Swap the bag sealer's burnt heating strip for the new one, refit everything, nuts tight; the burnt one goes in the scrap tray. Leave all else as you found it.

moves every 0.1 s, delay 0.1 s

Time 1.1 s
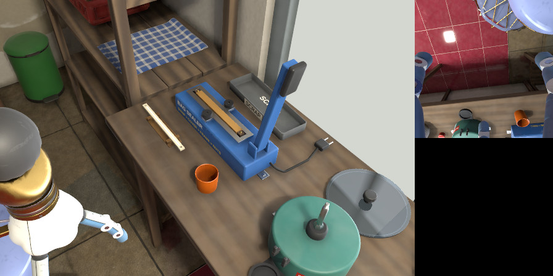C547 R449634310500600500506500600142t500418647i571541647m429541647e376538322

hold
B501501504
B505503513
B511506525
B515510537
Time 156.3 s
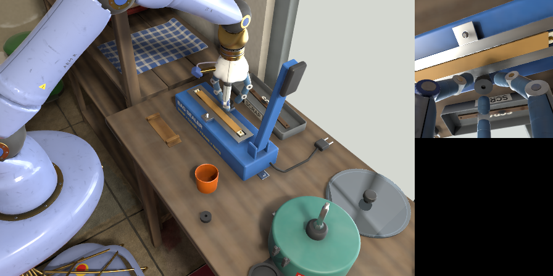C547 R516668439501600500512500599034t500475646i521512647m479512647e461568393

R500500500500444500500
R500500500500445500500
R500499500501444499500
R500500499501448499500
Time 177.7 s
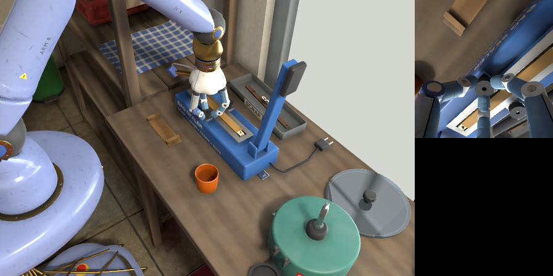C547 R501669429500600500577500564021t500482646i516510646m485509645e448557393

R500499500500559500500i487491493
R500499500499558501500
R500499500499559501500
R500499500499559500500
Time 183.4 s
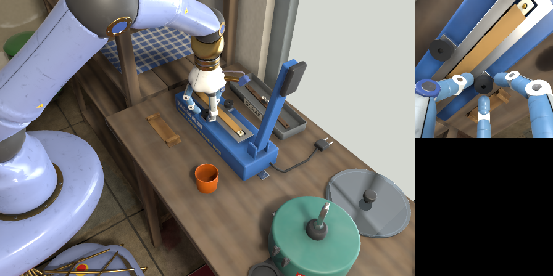C547 R501669429500600500434500425033t500475646i521513646m479512647e465564370

Rt500504500i497498500m503498500
R500500499500504500500t500504499i494497498m506496498
R500500499500525501500t500508496i490494494m511494494
R500500500500547501500t500507497i492495496m509495496
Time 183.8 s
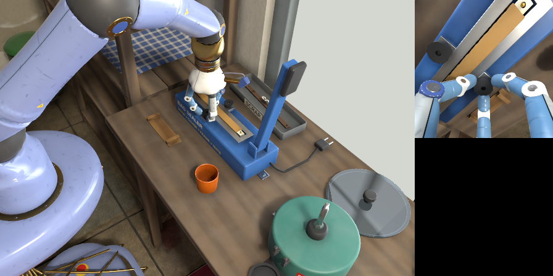C547 R501670429500600500428500431023t500480646i517510646m483510646e465564370

R500499500499557501500t500507497m508495496
R500499500499559501500t500508497i492495497m509493496
R500500500499559500500t500509496i490495495m510492494
R500499500499559500500t500510495i488493494m511490493
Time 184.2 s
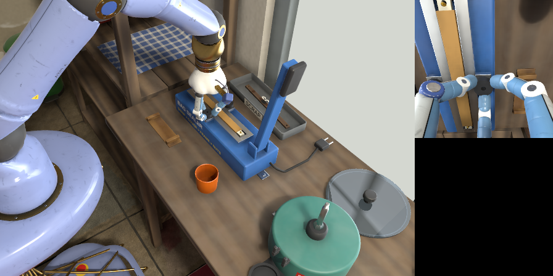C547 R501670429500600500400500509021t500481646i516509645m485510646e461561376

R500499500499558501500t500511495i487492493m513489492
R500500500499559501500
R500499499499559501500
R500499499499558501500m512489493
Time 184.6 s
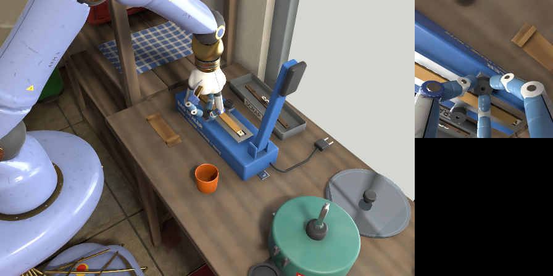C547 R501669429500600500445500583020t500481646i515509645m485510646e456558382

R500500499499559500500
R499499499499559500500
R499499499499559501500
R499500499500558501500
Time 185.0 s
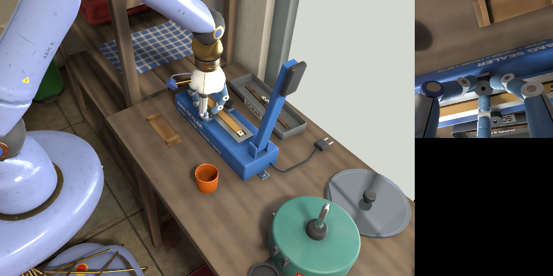C547 R501669429500600500531500595020t500482646i515509645m485510646e452557388

R499500499499558500500
R499499499499559501500
R499499499499559501500
R499500499499559500500
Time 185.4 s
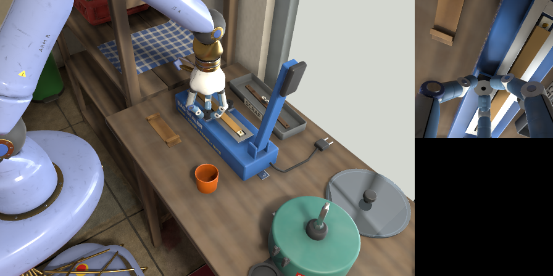C547 R501669429500600500594500535020t500482646i515509645m485510646e448557394

R498500500499559500500
R498499500500558500500m511488492
R499499500500558501500
R499499500499559501500
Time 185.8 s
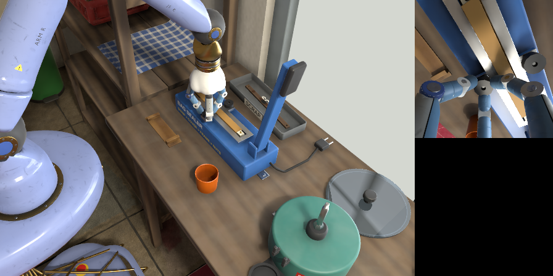C547 R501669429500600501586500449020t500481646i515509645m485509646e444557400

R499499500499559500500
R498499500499558500500
R499499500499559500500
R499499501499559500500
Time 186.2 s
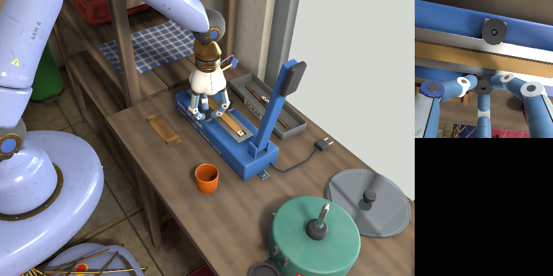C547 R501669429500600500514500401020t500481646i515509645m485509645e440559406

R499499501499558500500
R499499501500558500500
R500499500499559500500t500512494i489492494
R500499500499555500500
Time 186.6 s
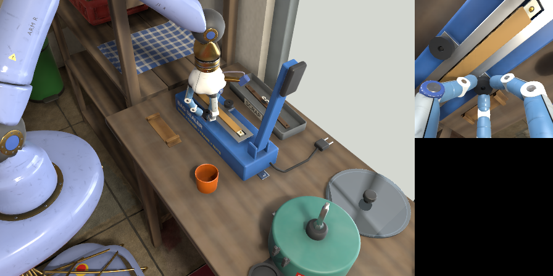C547 R501669430500600501431501428020t500481646i515509645m485509646e436561412

R500499500500534500500
R500499500500512500500
hold
hold
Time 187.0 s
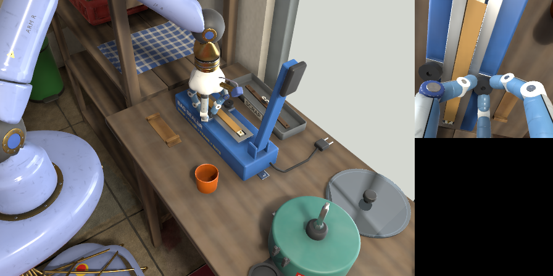C547 R501669430500600500407500462020t500481646i515509645m485509646e433563416

R500498500t500509496i491494496m509491495
R500497500t500503499i497498499m503497499
Rt500499500i501500500m499500500
R500497500500496500500t500499500i501501500m499501500
R500498500500476500500t500498499i501501499m499501499
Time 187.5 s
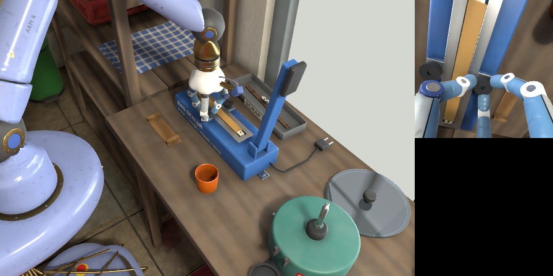C547 R501668430500600500408500462022t500480646i516509646m484509646e433563416

R500499500500454500500t500498499i502501499m498501499
R500500499501444500500t500497500
R500500500501442500500t500498500i502500500
R500499500501443500500t500499501i502501501m497501501
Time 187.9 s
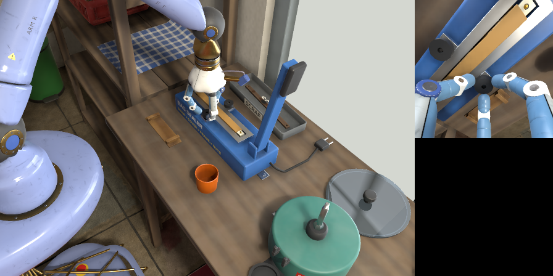C547 R501668430500600500444500417027t500477646i518511645m482511645e436561412

R500499500501443500500t500499501i502501501m497501501
R500500499501443500500i502501501
R500500500500442500500t500499500
R500500500500442500500m499501500
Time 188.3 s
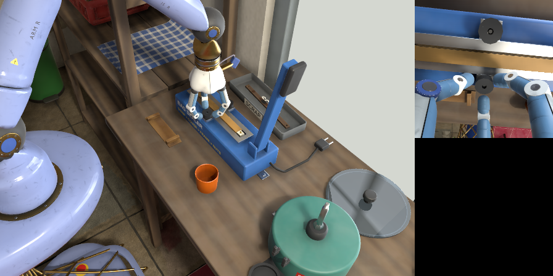C547 R501668430500600500528500404031t500476647i520512646m479511646e440558405

R500500500501443500500i501501500
R500499499501443500500
R500499500501443500500
R500500500501443500500
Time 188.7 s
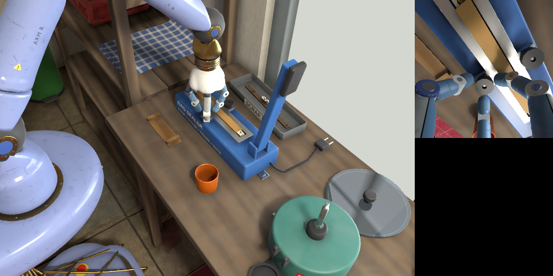C547 R501668429500600500592500461033t500475646i521512646m478512646e444557399

R500500500501443500500
R500500500501442500500
R500500500501442500500
R500500500501443500500
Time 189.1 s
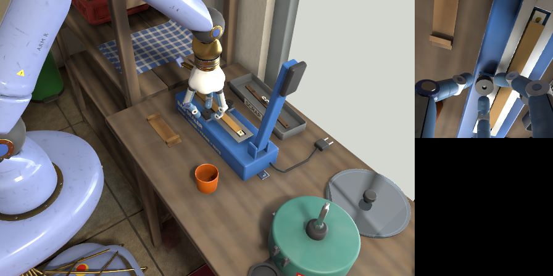C547 R501668429500600500589500546034t500475646i521513646m478512646e447556394

R500500500500443499500
R500500500500443499500
R500500500501442500500
R500499500501443500500
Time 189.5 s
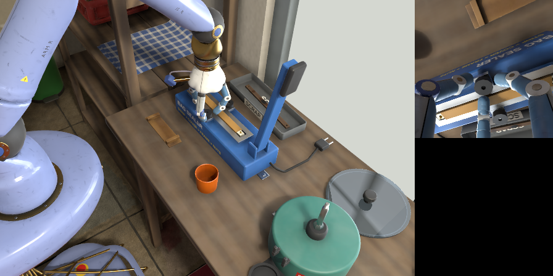C547 R501669429501600500522500598034t500475646i521513646m478512646e451557388

R500499499501443500500
R500500500500443499500
R500500500501443499500
R500500500501442500500
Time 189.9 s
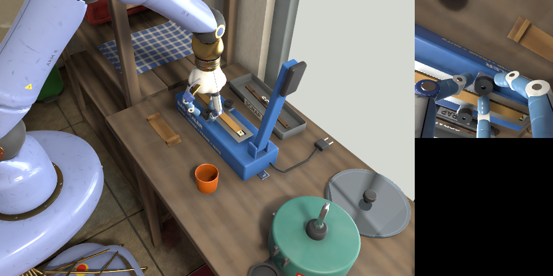C547 R501669429500600500439500579034t500475646i521513646m478512646e455558382

R500500499501442499500
R500500500501443499500
R500499500500447499500
R501500500500467500500
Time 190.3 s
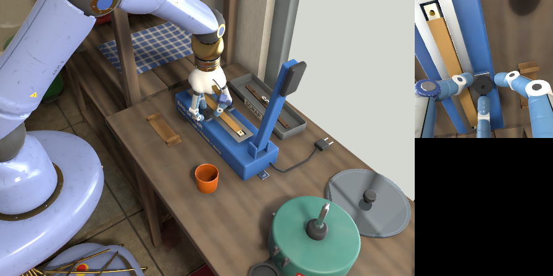C547 R501669429500600500400500503034t500475646i521513646m478512646e460560376

R500500500500489500500
hold
hold
R500501500t500502500i498499500m502499500
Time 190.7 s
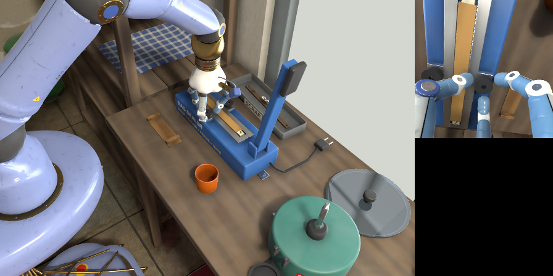C547 R501669429500600500404500474034t500475646i521513646m478512646e461561374

R500502500t500508500i493496500m507496500
Rt500505500i497498500m503498500
R499500499500504500500t500504499i494496498m506497498
R499500499500523500500t500508496i489494494m511494494
